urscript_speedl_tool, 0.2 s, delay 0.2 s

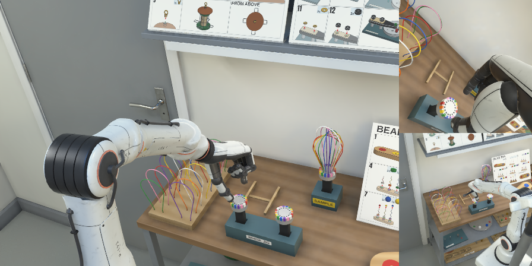R -25 936 1039, 23 96 -14, 56 -1 83, 36, tips 21 27 177, 21 106 178, 9 63 104, -14 57 91, -30 55 83. Base. Camera 1098, -8 57 81, 99 14 0

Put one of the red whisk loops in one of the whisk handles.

speedl(in_tool([0.193, 0.145, -0.071, 0.01, 0.32, 0.00]), a=5)
rq_move(240)
set_thumb([0.000, 0.033, 0.000])
set_index([0.003, -0.037, 0.001])
set_middle([0.000, 0.000, 0.000])
set_ring([0.000, 0.000, 0.000])
set_little([0.000, 0.000, 0.000])
set_base([0.000, 0.000, 0.00])
